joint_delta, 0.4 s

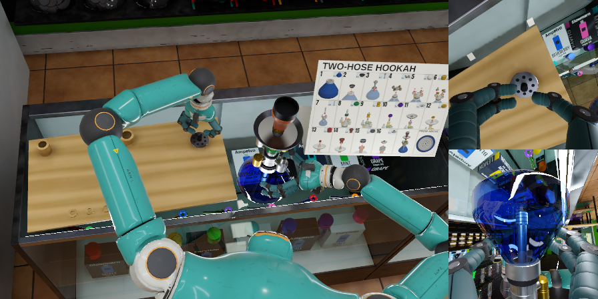R joints 62 56 -52 117 102 -36 -118, 409 31 83, 9 90 -42, -100 8 -2, 94, tips 0 -56 145, 12 61 147, -12 49 146. L joints 106 67 -97 90 -72 78 -57, 505 263 54, 1 0 -100, -13 -99 0, 21, tips 0 21 129, 12 -17 130, -12 -17 130. Torso joints 486. Base. Camera -257 95 1190, 54 6 -84, 22 -97 7

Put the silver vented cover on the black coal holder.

R501496495498497498503485t500507501i500496501m500495500 L477496496510487474513499t500498500i500499500m500499500 B500500500
